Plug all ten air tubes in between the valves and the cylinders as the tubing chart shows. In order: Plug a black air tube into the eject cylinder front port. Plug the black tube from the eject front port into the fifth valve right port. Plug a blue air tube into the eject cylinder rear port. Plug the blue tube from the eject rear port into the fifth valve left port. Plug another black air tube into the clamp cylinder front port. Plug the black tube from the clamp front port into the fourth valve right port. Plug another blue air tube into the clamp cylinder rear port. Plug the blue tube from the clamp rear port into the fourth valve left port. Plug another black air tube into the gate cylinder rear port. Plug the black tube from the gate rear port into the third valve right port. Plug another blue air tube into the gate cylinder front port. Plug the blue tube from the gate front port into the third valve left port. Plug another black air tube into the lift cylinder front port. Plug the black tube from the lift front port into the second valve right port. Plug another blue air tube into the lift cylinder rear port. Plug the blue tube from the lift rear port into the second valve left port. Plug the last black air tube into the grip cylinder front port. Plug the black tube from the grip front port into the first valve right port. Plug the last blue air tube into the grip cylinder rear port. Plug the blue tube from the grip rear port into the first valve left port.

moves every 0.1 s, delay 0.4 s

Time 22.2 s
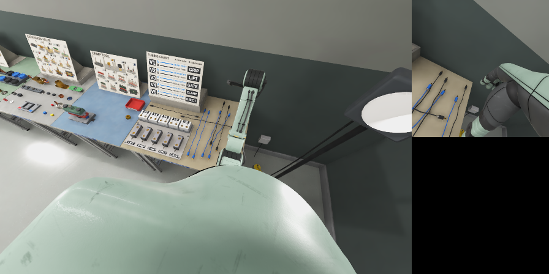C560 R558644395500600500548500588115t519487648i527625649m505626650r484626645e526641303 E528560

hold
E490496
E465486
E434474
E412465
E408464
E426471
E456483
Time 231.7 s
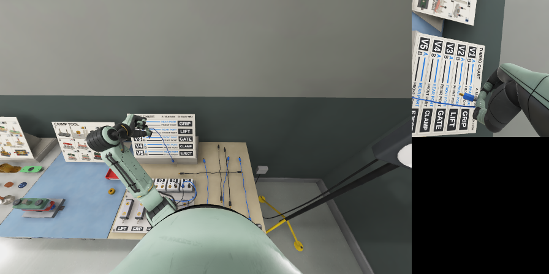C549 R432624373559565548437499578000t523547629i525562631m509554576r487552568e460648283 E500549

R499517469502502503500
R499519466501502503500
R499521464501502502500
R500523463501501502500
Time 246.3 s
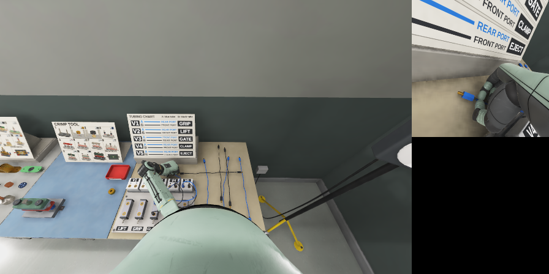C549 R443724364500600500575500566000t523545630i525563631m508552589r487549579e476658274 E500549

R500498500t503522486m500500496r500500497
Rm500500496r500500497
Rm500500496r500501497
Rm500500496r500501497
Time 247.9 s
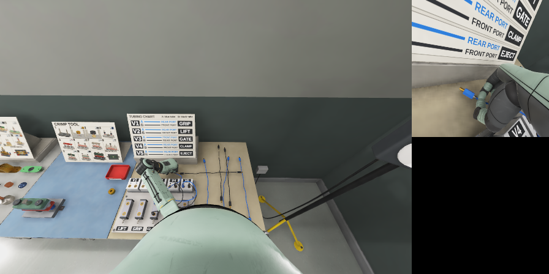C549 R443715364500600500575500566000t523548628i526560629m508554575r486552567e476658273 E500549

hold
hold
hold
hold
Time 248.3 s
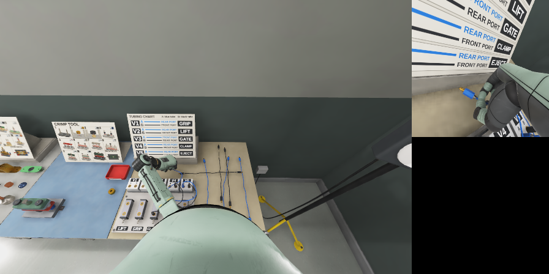C549 R443706364500600500575500566000t523548628i526560629m508554575r486552567e476658273 E500549

hold
R500497500501499499500
R501494499501497498500
R501489497501493496500
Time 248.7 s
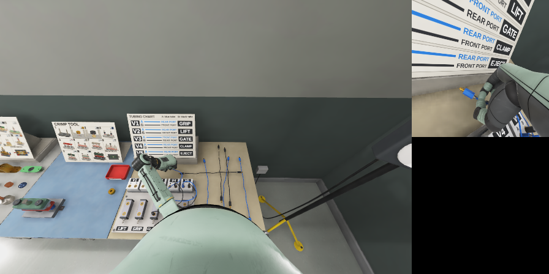C549 R443705364500600500575500566000t523548628i526560629m508554575r486552567e476658273 E500549

R500484497501490494500
R500480496502488492500
R501478495502487490500
R500477495501487489500
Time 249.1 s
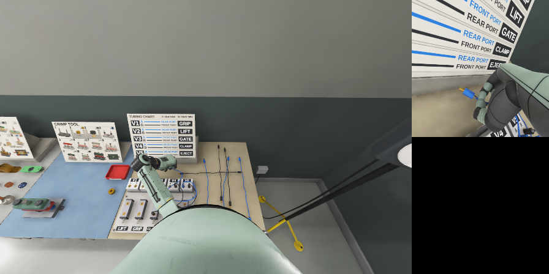C549 R443703363502600501573497569000t523548628i526560629m508554575r486552568e476658273 E500549

R500477495501487489500
R501479494501487489500
R501480492500488488500
R501482490500488487500i505480485
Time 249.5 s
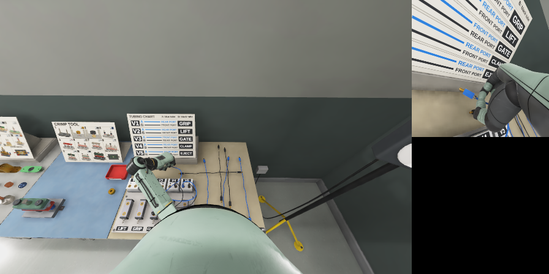C549 R444694362515599505557487581000t523548628i526560629m508554575r486552567e477659269 E500549

R501485487500488487500
R501489484499489487500
R501491482499490487500
R502491482499490487500
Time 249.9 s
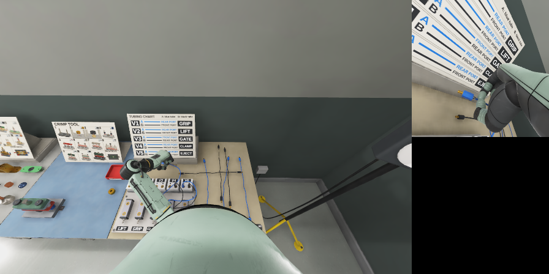C549 R444684359531594510537478590000t522548629i525561630m508554575r486552567e478660266 E500549

R502491482498489487500
R502492483498490487500
R502494484498491486500
R501499486497492485500
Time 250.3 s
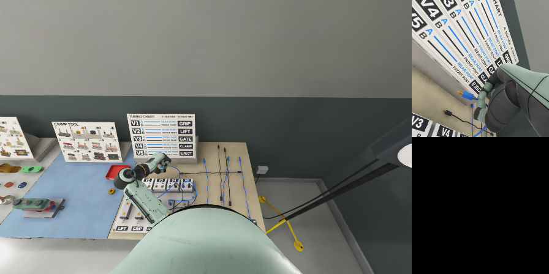C549 R446679352547587516516473595000t522548629i525561630m508554575r486552567e480662261 E500549

R501503488496492485500
R501507490496493485500
R501509491496494485500
R500510491495494485500
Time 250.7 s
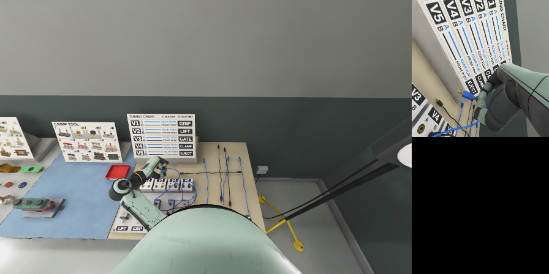C549 R447675345561576522495475597000t522548629i525561630m508554575r486552567e483663255 E500549

R500510491495494485500
R500511491495495485500
R500511492496495486500
R500514493497496490500
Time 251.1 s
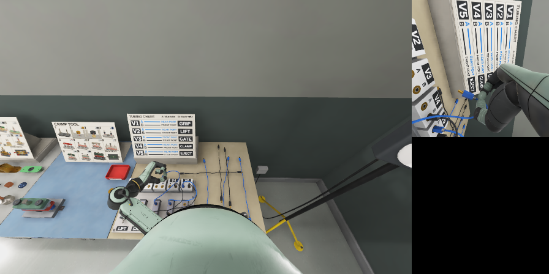C549 R448678340575561525480484597000t522548629i525561630m508554575r486552567e485664253 E500549

R500516495498497493500
R500517497499498496500
R500517499499499498500i505479484
R501514500
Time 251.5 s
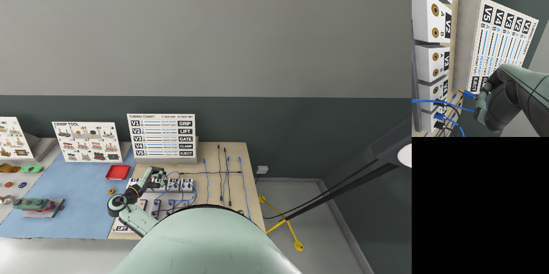C549 R448682337585545528470496595000t522548629i525561631m508554575r486552567e486664251 E500549

R501508500
R500503500
R500501500
hold
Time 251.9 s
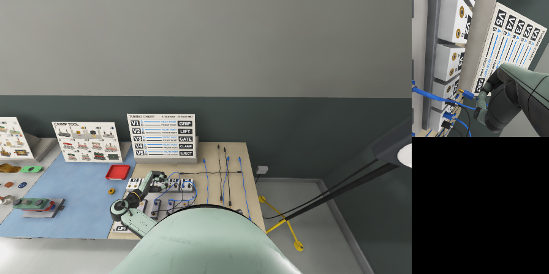C549 R448689336587540530468500595000t522548629i525561631m508554575r486552567e486664250 E500549

hold
R503502502
R507505503
R508507504
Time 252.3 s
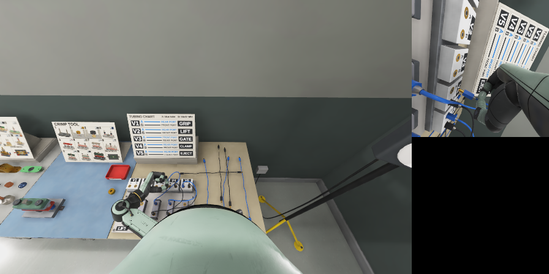C549 R448691336587540530468500595000t522548629i525561631m508554575r486552567e486664250 E500549

R508507504
R505506502
R501506501
R499505500
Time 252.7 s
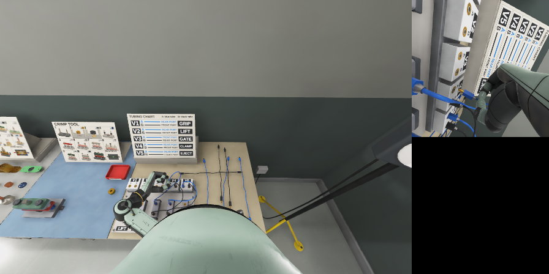C549 R450692337586541530468500595000t522548629i525561631m508554575r486552567e487665250 E500549

R500504500
R500503500
R500503500
R497501498
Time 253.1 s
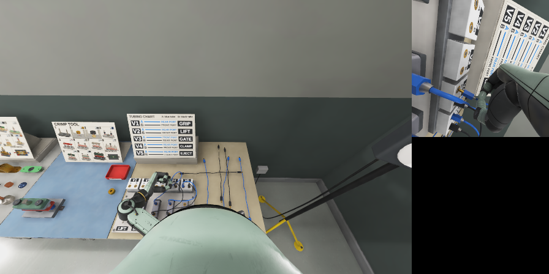C549 R452695337587540530468500595000t522548629i525561631m508554575r486552567e489665250 E500549

R495500497
R494500497
R494501497
R496501498
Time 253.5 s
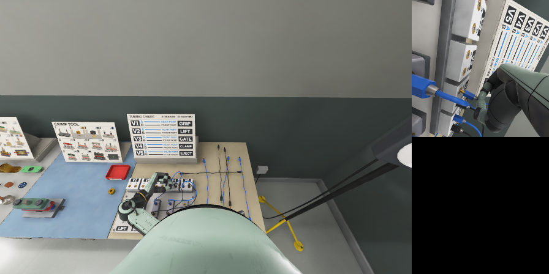C549 R452696337586540530468500595000t522547629i525561631m508554575r486552567e488665250 E500549

hold
hold
hold
R501502500
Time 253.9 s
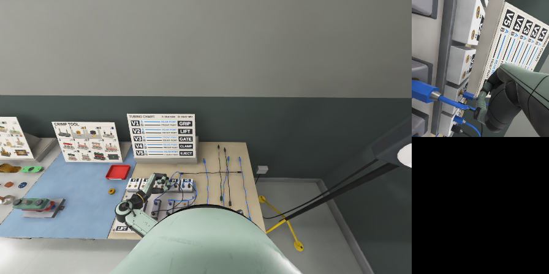C549 R449696336586541530468500595000t522548629i525561631m508554575r486552567e487665250 E500549

R502503500
R502505500
R501507500
R501508501
R501509501
R501508500
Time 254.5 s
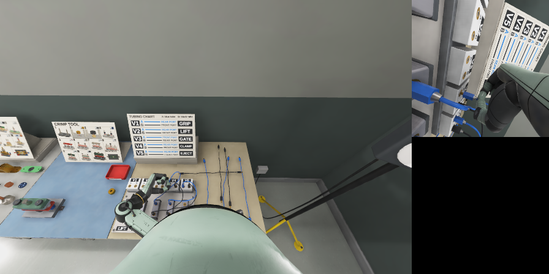C549 R449696336586541530468500595000t522548629i525561631m508554575r486552567e487665250 E500549

R501508499
hold
hold
hold
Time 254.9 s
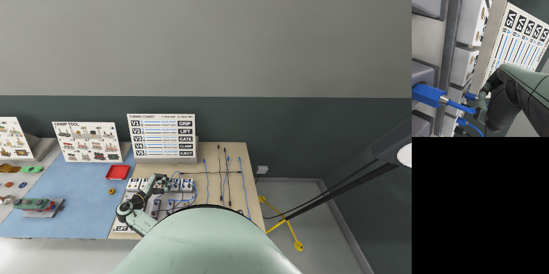C549 R449699337586541530468499595000t522548629i525561631m508554575r486552567e487665251 E500549

hold
R501505500
hold
hold
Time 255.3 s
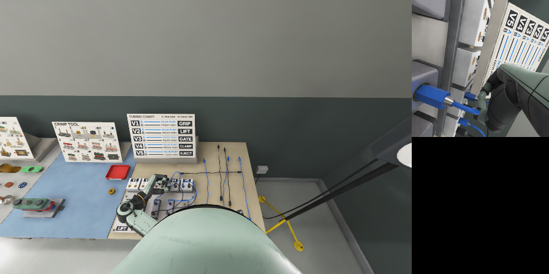C549 R449699336586541530468499595000t522548629i525561631m508554575r486552567e487665251 E500549

hold
R501504500
R501502500
R501500500
R501499500
R501499500
hold
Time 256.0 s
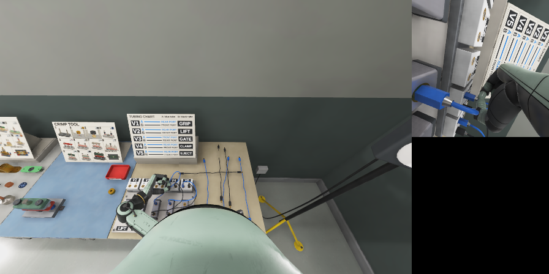C548 R449699337586541530468499595000t522548629i525561631m508554575r486552567e487665251 E500549

hold
Ri505480484
Rt503515490i503488490m500500502r501499502
Rt501500497i500504497m500498508r501497508
Rt501488500i498516500m500497510r500499508
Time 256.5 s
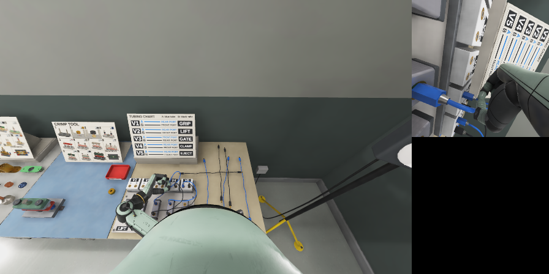C549 R450698336586541530468500595000t522547629i525561631m508554575r486552567e487665250 E500549

Rt501486501i498517501m500499510r500497509
Rt501484502i498515501r500499506
Rt500494500i499505500m500500503
Rt500499500m500500502
Rt500502500m500500502
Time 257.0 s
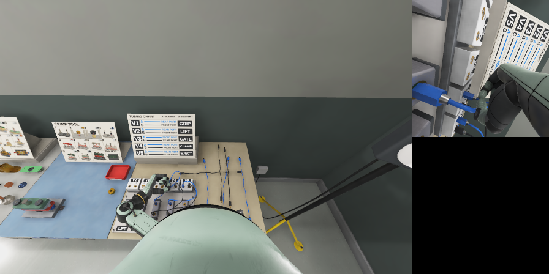C549 R450698336586541530468500595000t521546627i525566629m508552582r487550574e487665250 E500549

Ri500499500
hold
R498499499
R495497498
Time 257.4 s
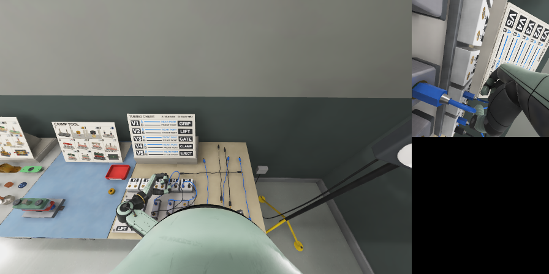C549 R450698336586541530468500595014t522533629i523580630m508552589r487549580e487665250 E500549

R490493497
R487488495
R486481495501500501500
R486476495501501502500
R490474495502502505500
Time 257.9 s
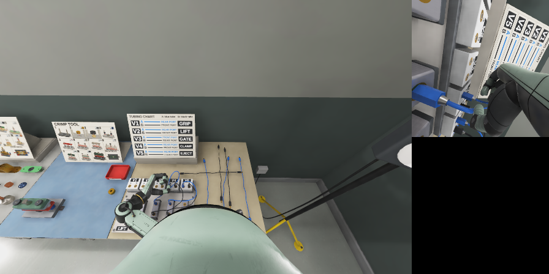C549 R448697336586541530468500595013t522534629i523579630m508552590r487549580e486664250 E500549

R494474497503502509500
R498477499504503513500
R502482501505505515500
R509488503506507514500
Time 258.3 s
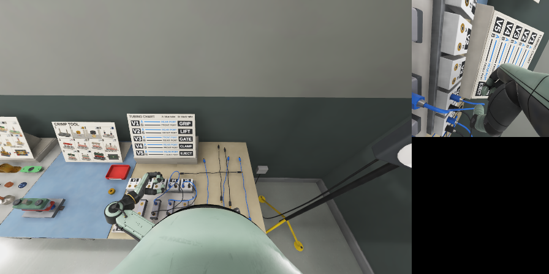C549 R442689333585542530468497595013t522534629i523579630m508552590r487549580e483664251 E500549

R514492504505508514500
R519497505505509513500
R524500506505511512500
R527501507504512512500
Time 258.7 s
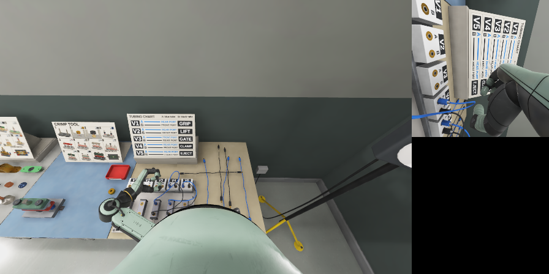C549 R441680333577557529476485596013t522534629i523579630m508552590r487549580e483664251 E500549

R527502507504512512500
R526502507505513512500
R526502507505513511500
R526502507505513510500
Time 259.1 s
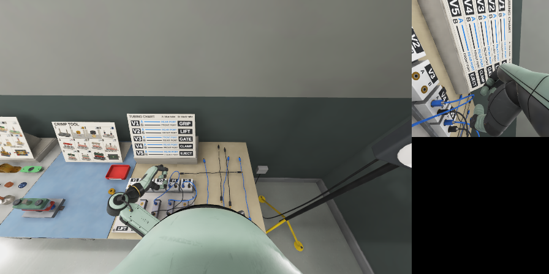C549 R450679335568570522495475597013t522534629i523579630m508552590r487549580e488665250 E500549

R526502507506513510500
R525503507506514510500
R525503506506514509500
R525502506506514509500
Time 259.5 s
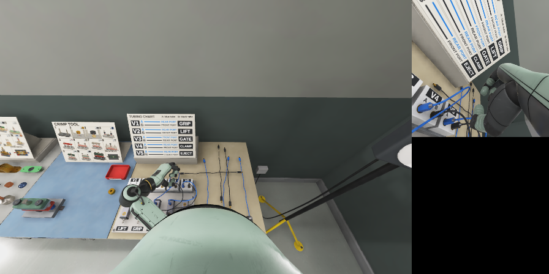C549 R462681338557581515519469593013t522534629i523579630m508552590r487549580e492665249 E500549

R525502506506514509500
R525502507506514509500
R525502507506514508500
R524502506506514508500
